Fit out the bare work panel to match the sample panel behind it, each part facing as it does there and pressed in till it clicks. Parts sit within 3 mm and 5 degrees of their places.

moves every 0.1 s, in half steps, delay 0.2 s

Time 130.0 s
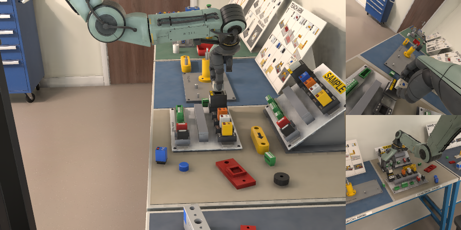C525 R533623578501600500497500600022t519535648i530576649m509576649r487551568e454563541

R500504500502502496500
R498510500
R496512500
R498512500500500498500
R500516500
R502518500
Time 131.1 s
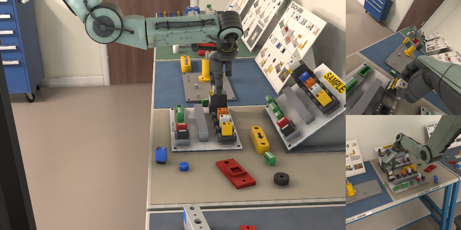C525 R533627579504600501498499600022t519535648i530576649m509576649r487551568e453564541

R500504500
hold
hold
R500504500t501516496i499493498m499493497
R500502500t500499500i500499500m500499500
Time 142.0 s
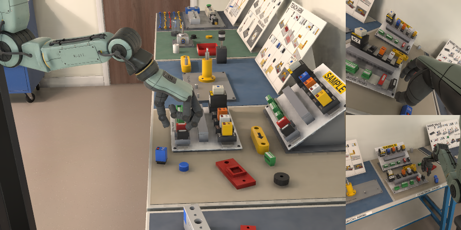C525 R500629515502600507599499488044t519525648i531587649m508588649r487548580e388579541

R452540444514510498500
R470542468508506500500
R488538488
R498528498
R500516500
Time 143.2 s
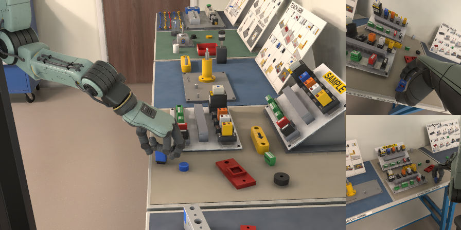C525 R489641501505598519598499480044t519525648i531587649m508588649r487548580e389578545

Rt500507500i500494500m500493500
Rt500510500i500491500m500490500
Rt500510500i500490500m500490500
Rt501500500i500501500m500499500
Rt501506498i499499499m499498498r500500498
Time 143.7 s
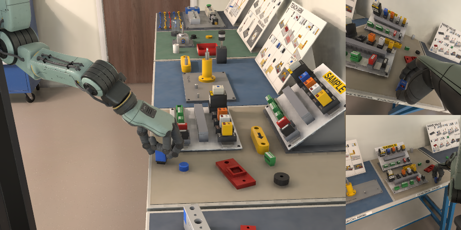C525 R489641502505598519598499479031t519532648i531582649m508581650r487548580e388578545

R500498500t502515495i499495498m499494497r500500496
R500488502t501519494i499491498m499491497
R500472506r500500496
R504446524500496500500i499490498m500491497r500500497
R510428548500494500500r500500497
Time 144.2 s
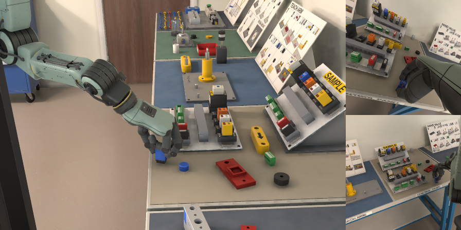C525 R489640502505598519598499479023t520537647i530580649m508578649r487548576e388578545

R521432574500492500500t501517495m500491497r500501497
R533446594502488500500r500501497
R545464598502488500500
R555478594502490500500r500501497
R565488592502488500500
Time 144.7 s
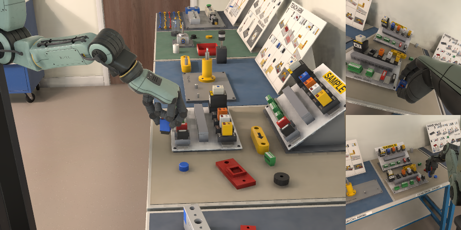C525 R493624517504598519599499485023t520536648i531579649m508578649r487549571e384578544

R577494591502488500500
R587502589502488500500r500502499
R593508587502490498500
R595516581502490498500
R593526571502490498500
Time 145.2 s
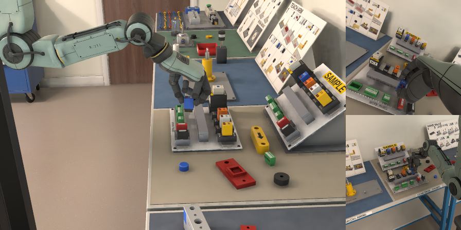C525 R512621543501598519600500496023t520536648i531579649m508578649r487551568e396579537

R578530553502494498500
R552530536502496498500
R528526518
R512520506
R502514500
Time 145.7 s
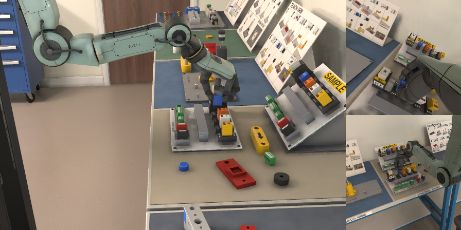C525 R533628561499598519600500503023t520536648i531578649m508577649r487552567e417578538

R500508500
Rt500517495
R500502500
hold
hold
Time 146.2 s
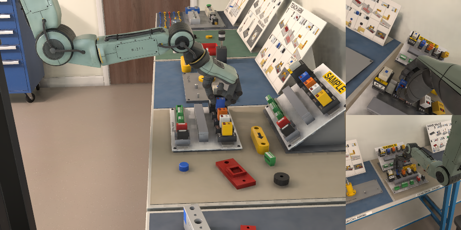C525 R535631562500598520600499503023t519536648i531578649m508578649r487552567e418577538

hold
R500504500502494496500
R500510500502488494500
R498512498502492496500
R500510500
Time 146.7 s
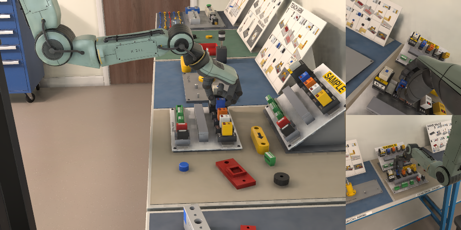C525 R535632562501598521600497506023t519536648i531578649m508578649r487552567e418577538

R500514500
R500520500
R500524500
R498528500
hold
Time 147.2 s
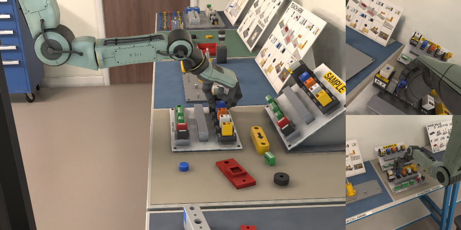C525 R535634562502598522600496509023t519536648i531578649m508578649r487552567e418577538

Rt502518495
R500514500
R498506498
hold
R500506500
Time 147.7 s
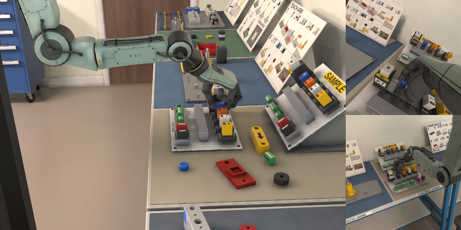C525 R535635562502598522600496509023t520536648i531578649m508577649r487552567e418577538

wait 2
Rt501509498i499496499m500496499
R500504498t499500500i500499500m500499500
Rt500499500i500501500m500501500
R498500500
R498490500t500500499i500501500m500501500
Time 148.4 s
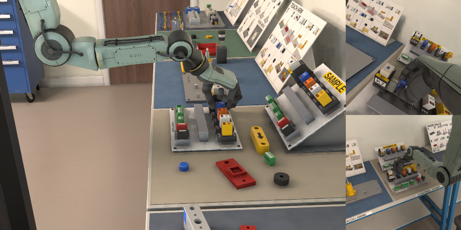C525 R535635562502598521600496509024t520535648i531579650m508578649r487552567e418577538

R500476496t500499500i500501500m500501500
R512464474494498500500t500497500i500503500m500503500
R524460446488494500500
R537470420484492500500t500498500i500501500r500498503
R545482402480490500500t500498501i500501500m500502500r500497507
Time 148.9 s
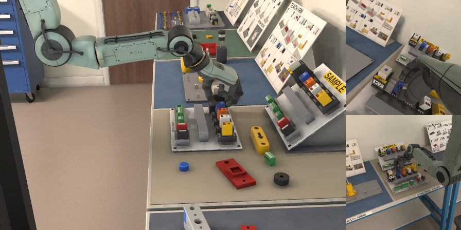C525 R536630560502598520599496509029t520533648i531581650m508580649r487552567e418577537

R547494394478490500500t500498501r500497508
R547502394478490498500r500499507
R543508394478490496500t500499500r500500505
R541514394478490496500r500500503
R543522396478490496500
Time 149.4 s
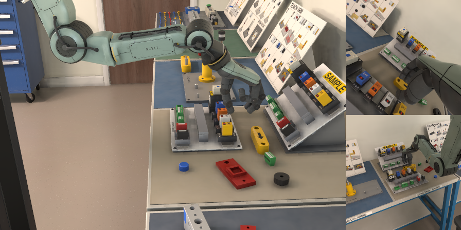C525 R548626533502600502598498519035t520529649i531583650m508583650r487549576e432573532

R543530400478490496500r500500501
R537544414482492496500
R528554434486494496500
R516550462490496496500
R506538488
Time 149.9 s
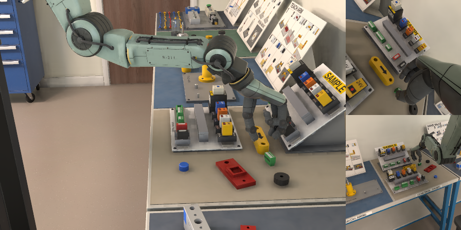C525 R559634504505599484596500529036t519529649i531583650m508584650r487549579e446566523

R500526500
R498518502
R500512502
hold
R500502502
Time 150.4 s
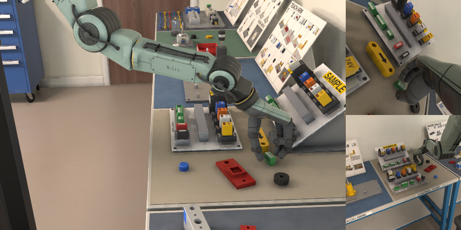C525 R562644499507598480595500531036t519529649i531583650m508584650r487549580e451563520

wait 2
R500500500
Rt500501500i500499500m500499500
R500502500t500505500i500496500m500496500
R500504500i500496500m500496500
Rt500504500i500496500m500495500
